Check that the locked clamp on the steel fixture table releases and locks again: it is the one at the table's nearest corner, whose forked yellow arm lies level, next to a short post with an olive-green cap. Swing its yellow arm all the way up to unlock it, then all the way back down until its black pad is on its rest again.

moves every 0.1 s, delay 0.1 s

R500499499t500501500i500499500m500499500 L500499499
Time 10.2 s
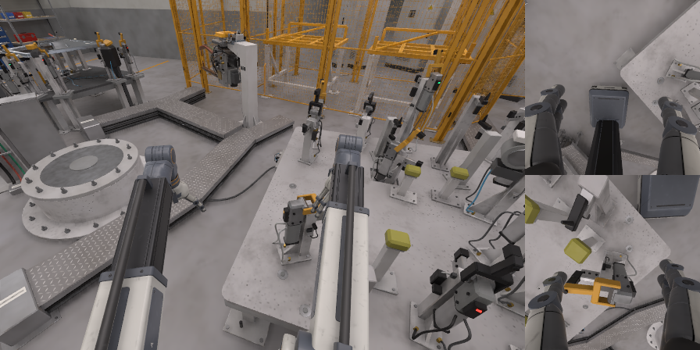C539 R562645395500600500411500455126t500425646i512574647m488574647e555589371 L430646382500600500589500546126t500575645i512426647m488426647e433589357

R501499503500504500500t500509500i500491500m500491500
R504500509501511500500t500512500i500488500m500488500
R509501519501521501500t500511500i500489500m500489500
R514502530502531501500t500508499i500490499m500490499
R517504539502537501500t500507500i500489500m500489500
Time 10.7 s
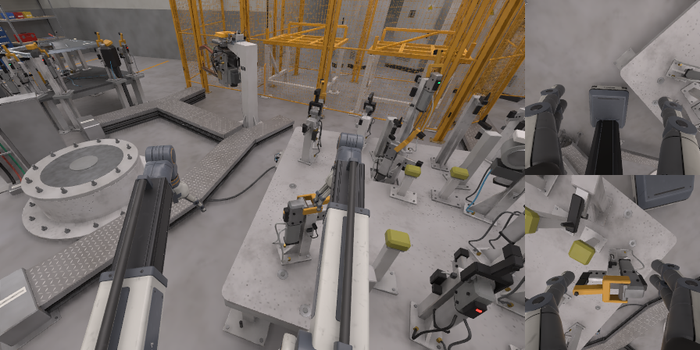C539 R565646401499600501403500475106t500437646i512561647m488561647e558589375 L430646382500600500589500546126t500575645i512426647m488426647e433589358

R519506543502539501500t500506500i500489500m500489500
R519509545502540501500t500506500i500488500m500488500
R518513544503540501500t500507500i500489500m500489500
R518519541503539500500t500508500i500489500m500489500
R517527536503539500500t500508500i500489500m500489500
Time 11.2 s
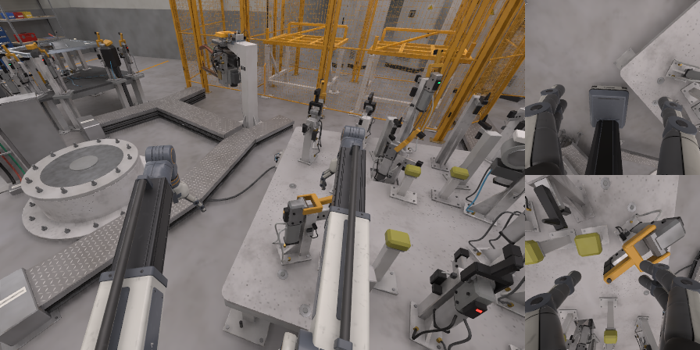C539 R574652424499600504411497546080t500447646i512544647m488544647e567593396 L430646382500600500589500546126t500575645i512426647m488426647e433589357

R514535528502536501500t500509500i500495500m500495500
R510541519502531501500t500509500i500495500m500495500
R505542512502524500500t500509500
R502541506502515500500t500499500
R500536502502508500500t500506499i500492499m500492499
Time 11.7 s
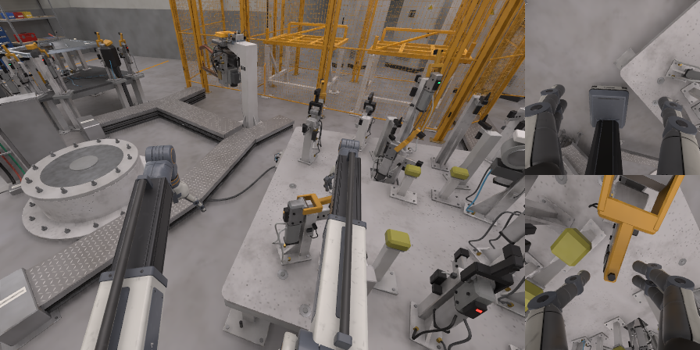C539 R580673437502600506449495586058t500460646i512536647m488536647e572609408 L430646382500600500589500546126t500575645i512426647m488426647e433589357

R500529500t500504500i500499500m500499500
R500520499t500508499i500496499m500496499
R499512499t500502500i500503500m500503500
R499505499i500503500m500503500
R499501499
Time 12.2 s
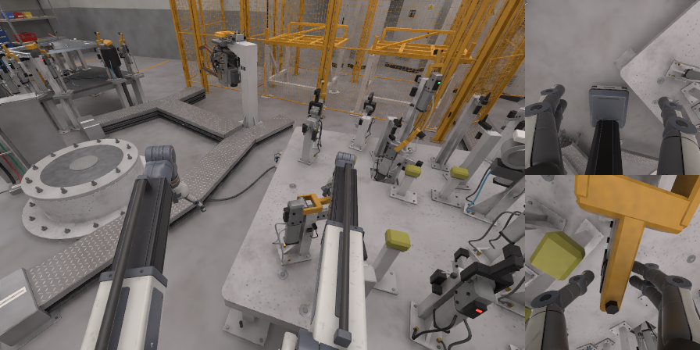C539 R580685438502600508453494588050t500465645i512532646m488532646e572622409 L430646382500600500589500546126t500575645i512426647m488426647e433589357

Rt500499500
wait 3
R500498498
R500497498
R500496498
hold
hold
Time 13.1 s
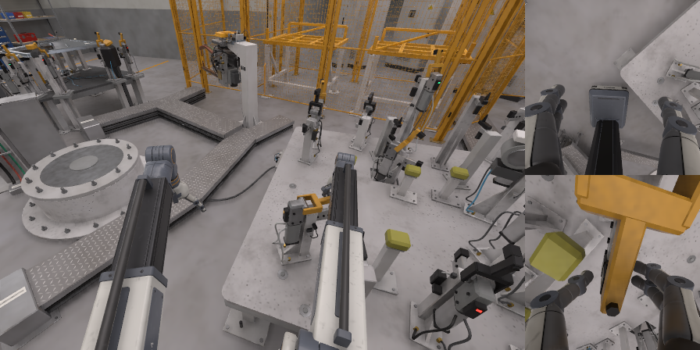C539 R580685437502600508453494588053t500464645i512535646m488535646e571622408 L430646382500600500589500546126t500575645i512426647m488426647e433589357

hold
Rt500505500i500495500m500495500
hold
Rt500505500i500495500m500495500
Rt500505500i500495500m500495500
Rt500505500i500495500m500495500
Rt500505500i500495500m500495500
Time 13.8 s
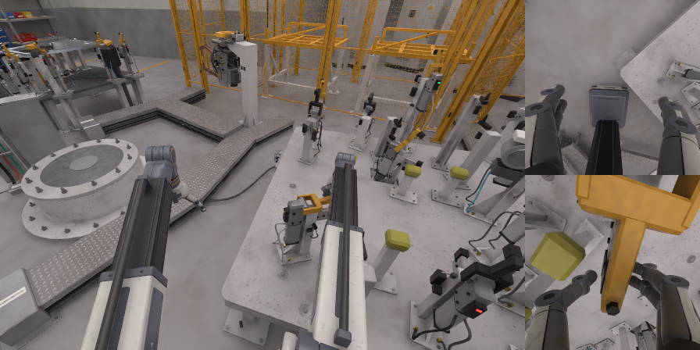C539 R580685437502600508453494588041t500470645i512529647m488529647e571622408 L430646382500600500589500546126t500575645i512426647m488426647e433589357

Rt500505500i500495500m500495500
Rt500505500i500495500m500495500
Rt500505500i500495500m500495500
Rt500505500i500495500m500495500
Rt500505500i500495500m500495500
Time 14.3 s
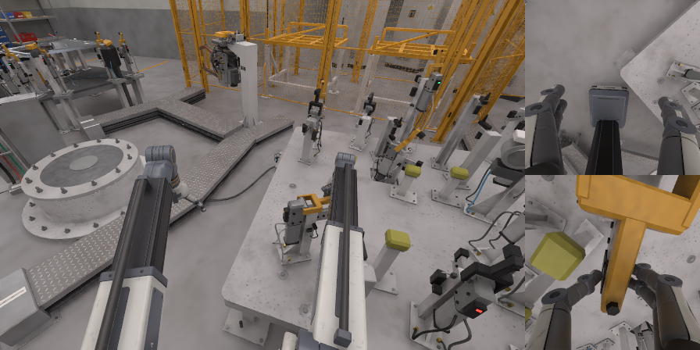C539 R580685437502600508453494588028t500477645i512522646m488522646e571622408 L430646382500600500589500546126t500575645i512426647m488426647e433589357

Rt500499500i500495500m500495500
Rt500499500i500495500m500495500
Rt500501500i500499500m500499500
Rt500512496i500494498m500494498
Rt500523490i500487494m500486494
Rt500530485i500480491m500479491
R499498499500500500500t500528486
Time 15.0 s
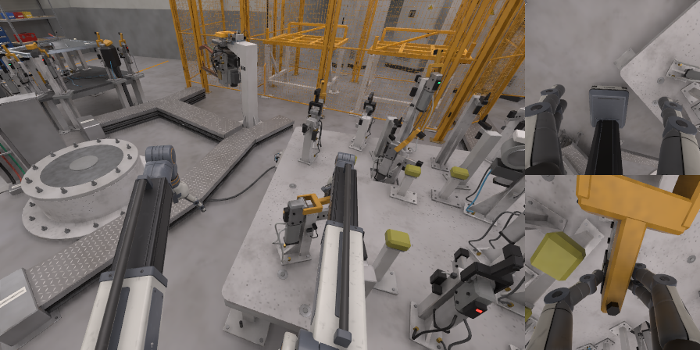C539 R580685437502600507453494588018t500481645i512516646m488517646e571622408 L430646382500600500589500546126t500575645i512426647m488426647e433589357

Rm500479491
hold
hold
R499494499501500497500
R499489499502499494500
R499482499503499490500
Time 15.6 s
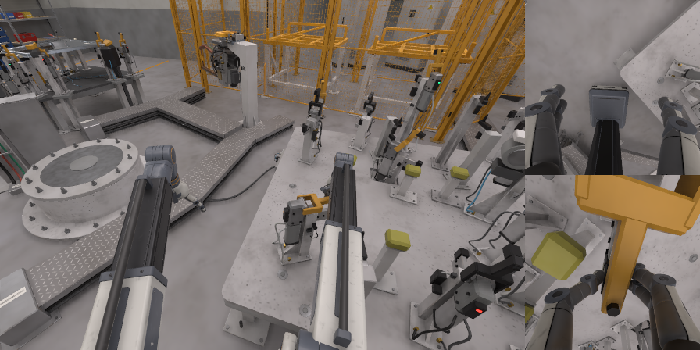C539 R580685437505600507453496588017t500482645i512514645m488517646e570622408 L430646382500600499589500546126t500575645i512426647m488426647e433589357

R498475499504500487500
R496471498504500483500
R494469498505499481500
R491465497505499480500
R489465497505499480500
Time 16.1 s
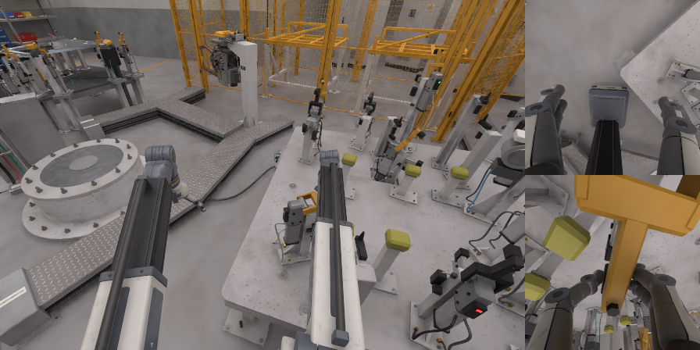C539 R580676436532594513453503588017t500482645i512514645m488517646e557617404 L430646382500600499589500546126t500575645i512426647m488426647e433589357

R487468496505499480500
R485471496505499480500
R483472496505499480500m500478490
R482473496505499480500
R480475495505499479500
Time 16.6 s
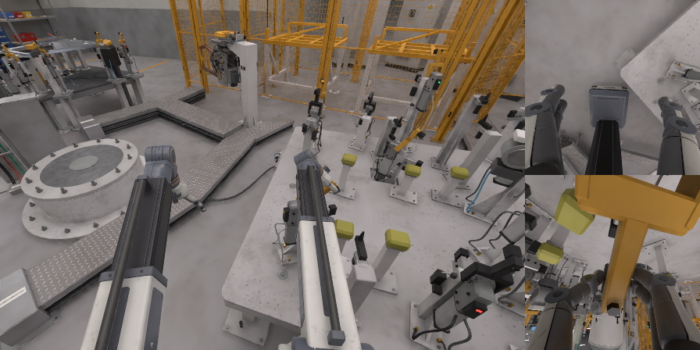C539 R575663436563575520456513589017t500482645i512515646m488517646e536616398 L429646381500600499589500546126t500575645i512426647m488426647e433589357

R479477494504499479500
R477479494504499480500
R475480493505499480500
R473482493505499480500
R472485493504500480500
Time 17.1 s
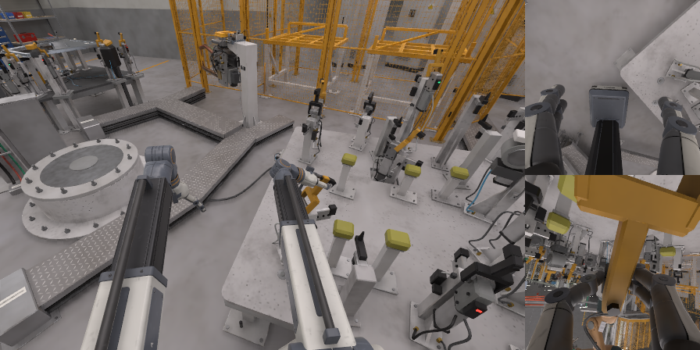C539 R566654434585546525462521590016t500482645i512515646m488517646e518622393 L429646382500600499589500546126t500575645i512426647m488426647e433589357

R472487493504500480500
R471490493504499480500
R469492492504499480500
R468494492504499480500
R472496493503499483500
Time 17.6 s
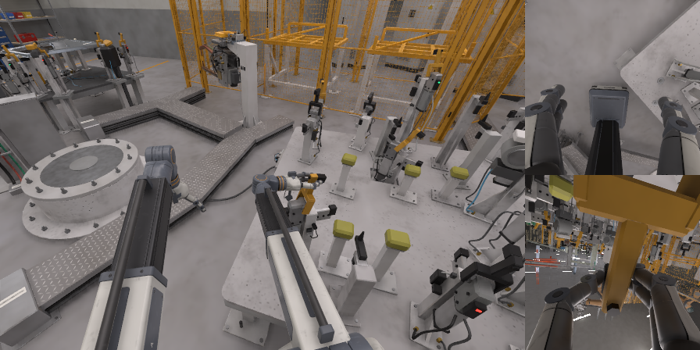C539 R555648431596511527471526592016t500482645i512515646m488517646e502635390 L429646382500600500589500546126t500575645i512426647m488426647e433589357

R476498494502499486500
R480499495502500489500
R483500496501499492500
R487500496500499494500
R489501497500499496500
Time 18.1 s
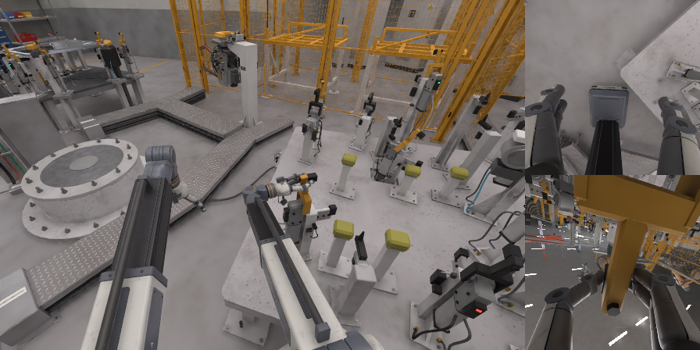C539 R547646430596489527476527593017t500482645i512515646m488517646e494646390 L430646382500600500589500546126t500575645i512426647m488426647e433589357

hold
R491500497
hold
hold
R494500498499500502500
R498499499498499505500
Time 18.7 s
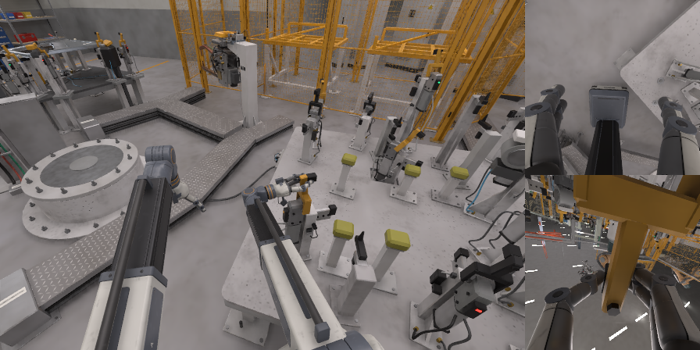C539 R546646430595487527477527593017t500482645i512515646m488517646e494648389 L429646382500600500589500546126t500575645i512426647m488426647e433589357

R504500500497499509500
R510500501497499511500m500479491
R516501502496500513500
R521502504496500514500 L501499500
R524504505496499516500
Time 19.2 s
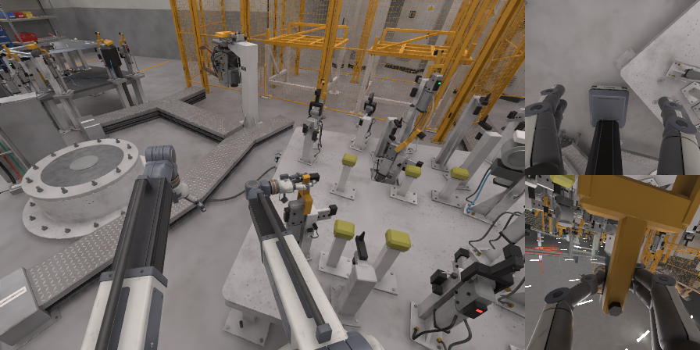C539 R550647431596502527473527593016t500483644i512515646m488517646e497640390 L430646382500600500589500546126t500575645i512426647m488426647e434589358

R524506505496499517500
R525508505495499519500
R526509505495499520500
R526511505495499521500i500481491
R525513504495499521500 L501498500
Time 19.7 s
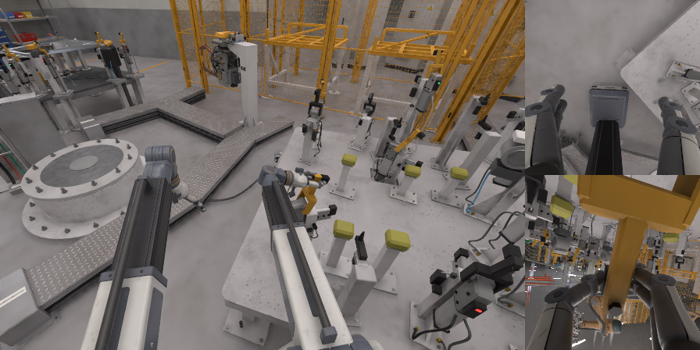C539 R560650433591532527465523591016t500483644i512515646m488517646e509627392 L430646382500600500589500546126t500575645i512426647m488426647e434589358

R524514504495499521500
R523516504495499521500
R522517504495499521500 L501499499
R521519504495499521500
R519521504495499521500
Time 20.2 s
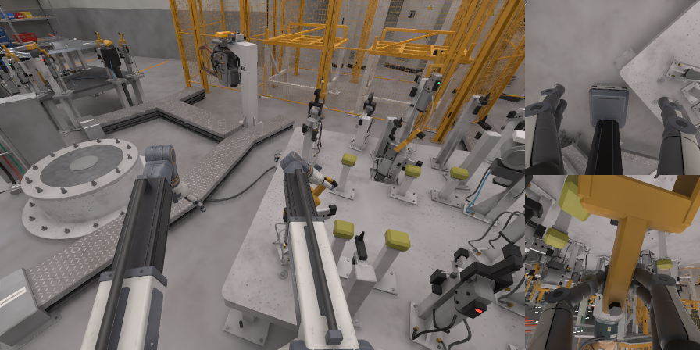C539 R572658435570568522457515589016t500483644i512515646m488517646e526617396 L430646382500600500589500546126t500575645i512426647m488426647e434589358

R517522503495499521500
R515523503495499520500
R513525503496499520500
R511526502496499521500
R509526502495499521500
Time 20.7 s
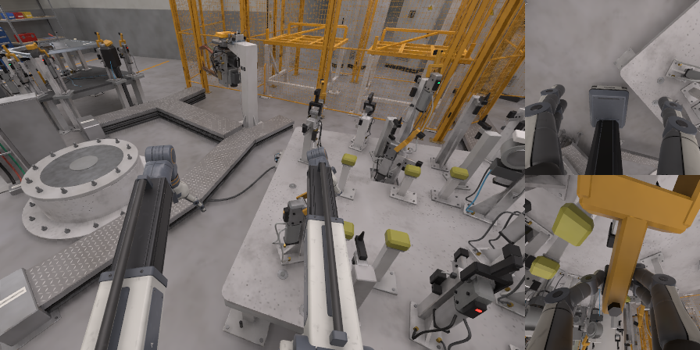C539 R578670437542589516454506588016t500483644i512515646m488517646e546614402 L430646382500600500589500546126t500575645i512426647m488426647e433589358

R507526502495499521500
R505526502496499521500
R503523502497499518500
R501519501497499515500
R500515501498499512500
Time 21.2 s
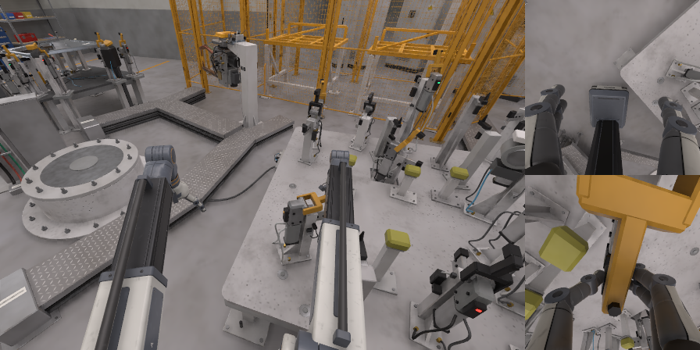C539 R580682437510599508453497588016t500482644i512514646m488517646e566619408 L430645382500600500589500546126t500575645i512426647m488426647e433589358

R499512501499499509500
R498508500500499506500
R498506500500499505500
hold
hold
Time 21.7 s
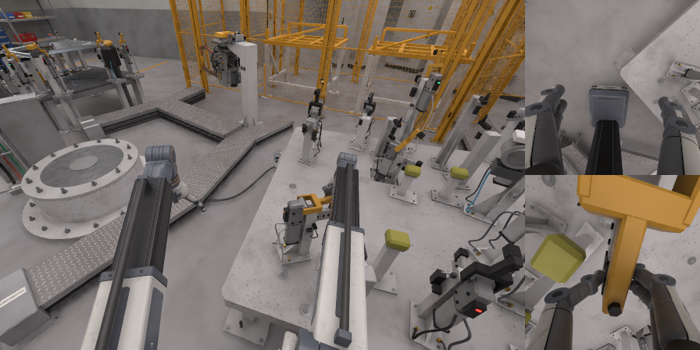C539 R580686437498600506454494588016t500482644i512514646m488517646e573623409 L430645382500600500589500546126t500575645i512426647m488426647e433589358

R498507500t500520492i500485494m500484494
Rt500507498i500495499m500494499
R498505500t500499500i500501500m500501500
R498503500t500498500i500502500m500502500
R499497500500499501500t500497500i500504500m500503500
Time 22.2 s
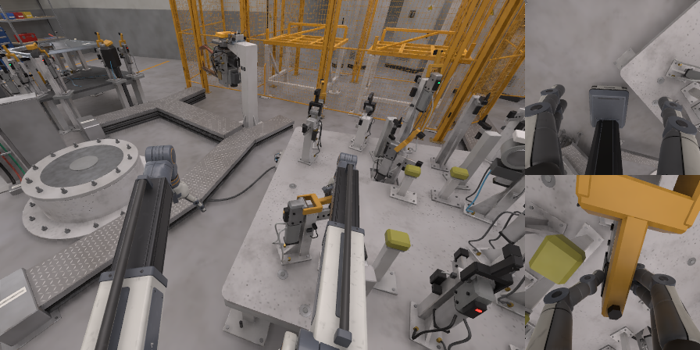C539 R580687437497600506453493588019t500480645i512514646m488518646e574623409 L430646382500600500589500546126t500575645i512426647m488426647e433589357

R500491499t500497500i500505500m500504500
R500482498t500488500i500515500m500512500
R499474496t500476500i500523500m500520500
R498466493t500472500i500531499m500526500
R498462490t500473500i500530500m500528500
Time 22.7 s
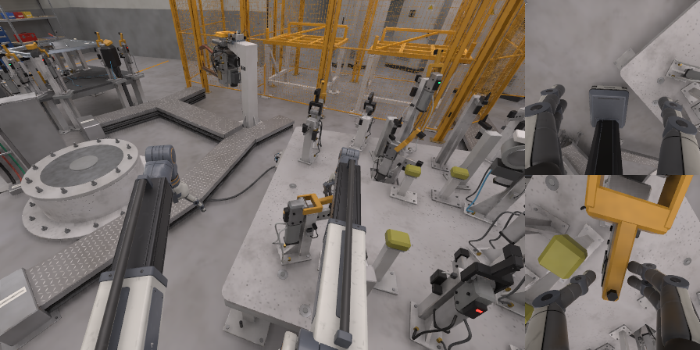C539 R580679437497600506453493588053t500462645i512533646m488533646e574618409 L430646382500600500589500546126t500575645i512426647m488426647e433589357

R497462487t500474500i500528500m500526500 L499499499
R496466486t500476501i500522501m500524501
R496475488i500513501
R497483491t500493500i500510500m500512499
R498490495t500497499
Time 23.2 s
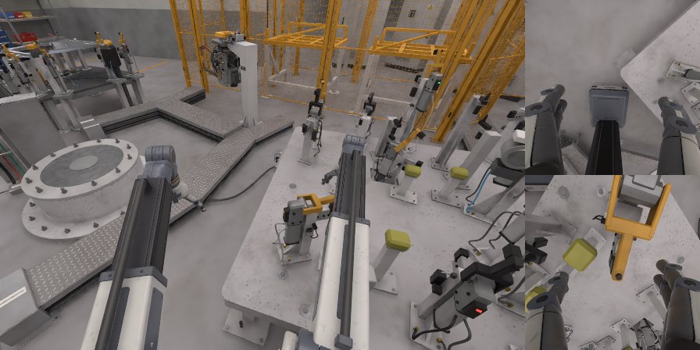C539 R578663431497600506453493588124t500427646i512569647m488568648e572603403 L430646382500600500589500546126t500575645i512426647m488426647e433589357

Rt500499499
hold
hold
hold
hold
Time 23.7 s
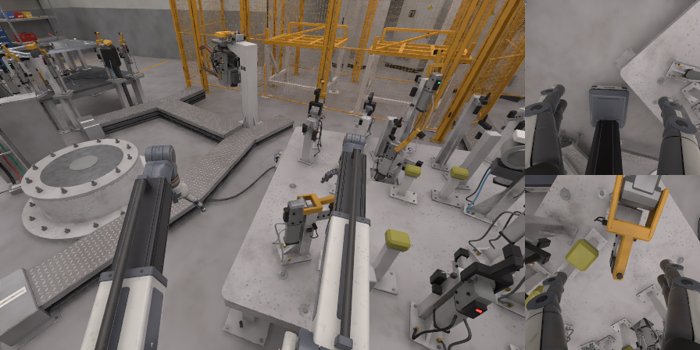C539 R578661430497600506453493588126t500425645i512574647m488574646e572602402 L430646382500600500589500546126t500575645i512426647m488426647e433589357

hold
hold
hold
hold
hold
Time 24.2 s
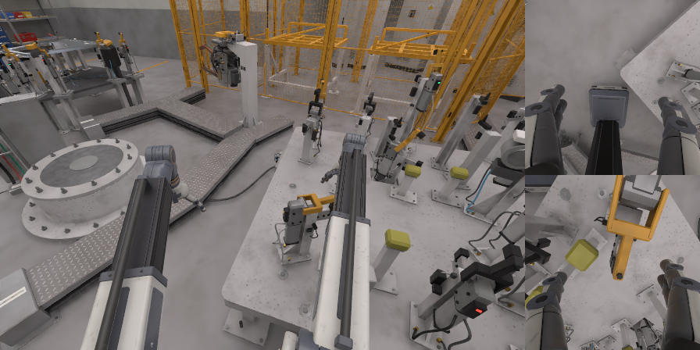C539 R578661430497600506453493588126t500425645i512574647m488574646e572602402 L430646382500600500589500546126t500575645i512426647m488426647e433589357

done
